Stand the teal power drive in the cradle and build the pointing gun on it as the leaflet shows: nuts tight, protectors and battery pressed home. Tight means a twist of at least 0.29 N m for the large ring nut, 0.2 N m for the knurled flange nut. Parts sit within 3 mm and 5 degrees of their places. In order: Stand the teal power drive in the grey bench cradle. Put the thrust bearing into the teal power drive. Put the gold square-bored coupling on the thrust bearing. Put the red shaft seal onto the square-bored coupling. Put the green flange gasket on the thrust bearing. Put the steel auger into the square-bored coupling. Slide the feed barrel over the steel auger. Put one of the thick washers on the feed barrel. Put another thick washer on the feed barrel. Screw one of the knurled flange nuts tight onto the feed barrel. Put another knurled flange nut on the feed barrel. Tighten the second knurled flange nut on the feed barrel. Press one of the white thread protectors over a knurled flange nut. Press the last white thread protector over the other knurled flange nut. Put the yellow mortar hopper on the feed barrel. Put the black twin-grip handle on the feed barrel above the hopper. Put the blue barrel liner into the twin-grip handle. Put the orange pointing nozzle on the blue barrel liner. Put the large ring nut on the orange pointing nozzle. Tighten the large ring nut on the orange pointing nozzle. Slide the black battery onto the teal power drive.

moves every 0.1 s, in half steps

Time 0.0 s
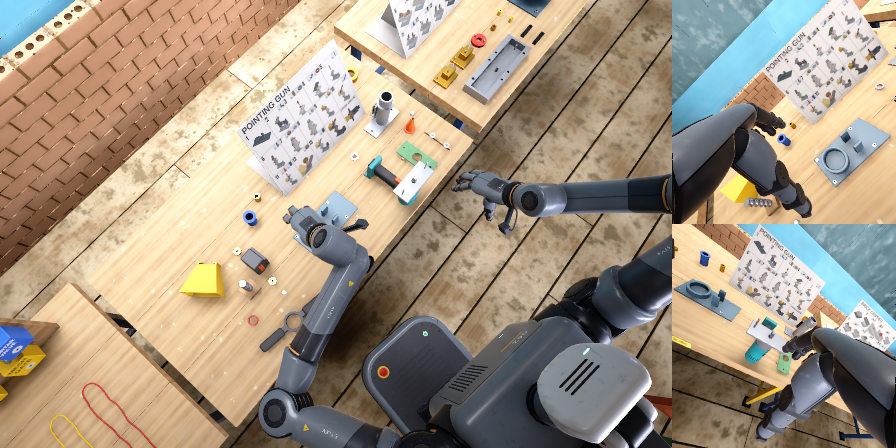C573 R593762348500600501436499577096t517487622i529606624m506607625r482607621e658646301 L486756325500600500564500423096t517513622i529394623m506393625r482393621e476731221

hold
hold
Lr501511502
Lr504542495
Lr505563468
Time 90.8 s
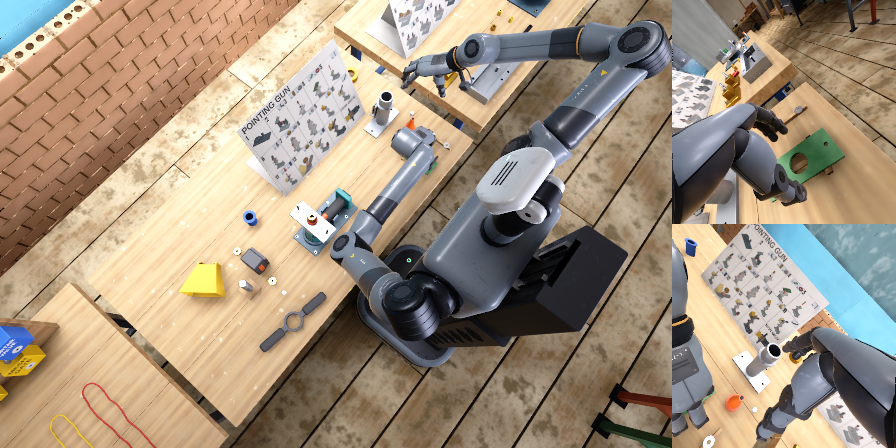C573 R566769441500600501406500534096t517487622i529606623m506607625r482607621e653675394 L570812409500600500435500424076t517500623i528407625m506407625r487460566e511770313

hold
hold
hold
hold
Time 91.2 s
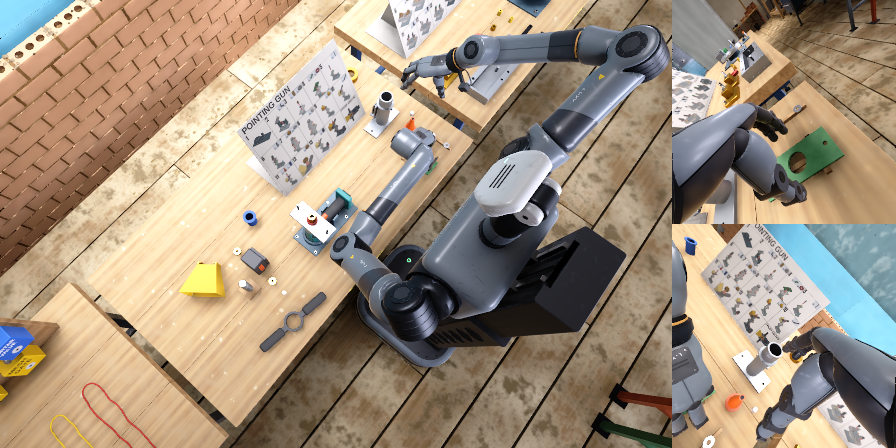C573 R566770441500600501406500534096t517487622i529606623m506607625r482607621e653676394 L570812409500600500435501424076t517500623i528407625m506407625r487460566e511772313

L500502500
L500504500
L500510500
L500520500
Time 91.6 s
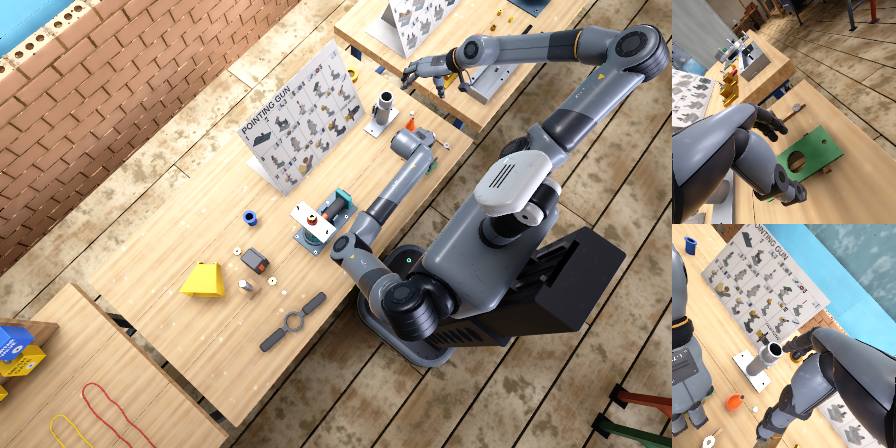C573 R566770441500600501406500534096t517487622i529606623m506607625r482607621e653676394 L570814409500600500435500424076t517500623i528407625m506407625r487460566e511772313

L502528500
L500534502
L500528502502500500500
L500520500
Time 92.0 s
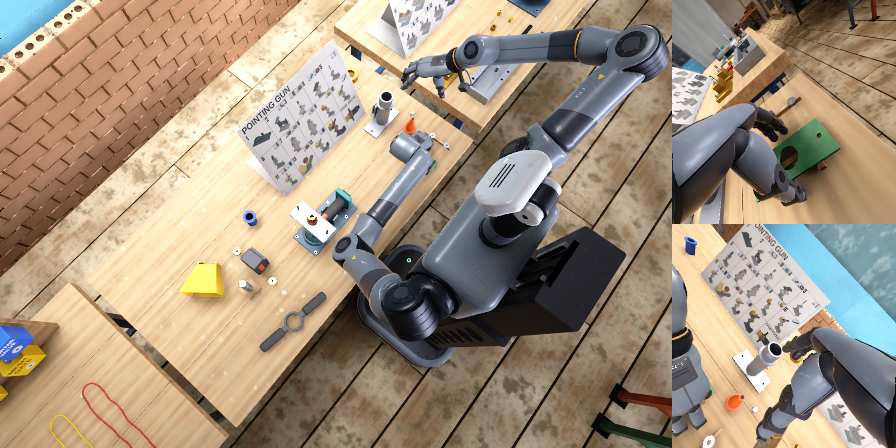C573 R566770441500600501406500534096t517487622i529606623m506607625r482607621e653676394 L570820409500600501435501424076t517500623i528407625m506407625r487460566e512773312

L500510498
hold
hold
Lt500496500i500503500m500503500
Lt500494500i500505500m500505500
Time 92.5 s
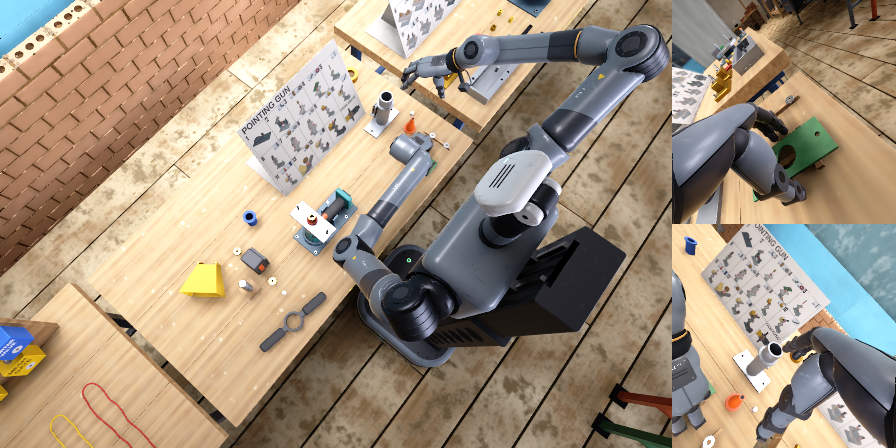C573 R566770441500600501406500534096t517487622i529606623m506607625r482607621e653676394 L570821409500600501436501424073t517498623i528409625m506408625r487460566e512774312

Lt500494500i500505500m500505500
Lt500494500i500505500m500505500
Lt500494500i500505500m500505500
Lt500495500i500505500m500505500
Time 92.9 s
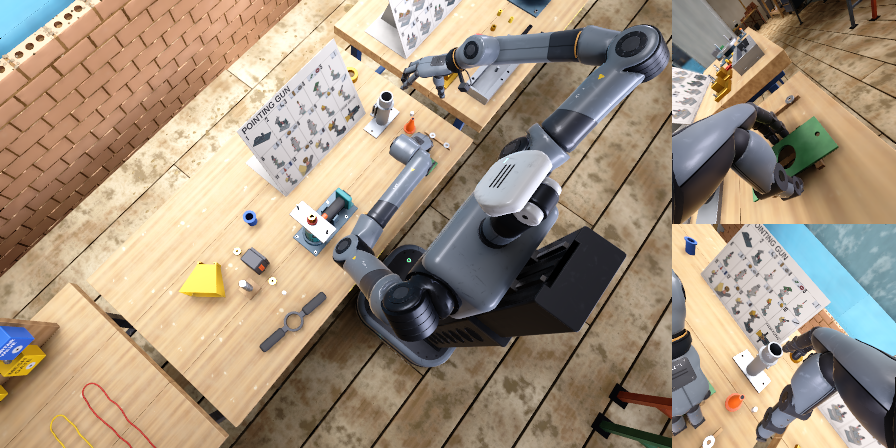C573 R566770441500600501406500534096t517487622i529606623m506607625r482607621e653676394 L570821409500600501436501424059t517490623i527415625m506415625r487460566e512774312

Lt500495500i500505500m500505500
Lt500495500i500505500m500505500
Lt500499500i500501500m500501500
Lt500495500i500501500m500501500r500500499
Lt501490500i500503500m500503499r500500497
Lt501488500i500505500m500504499
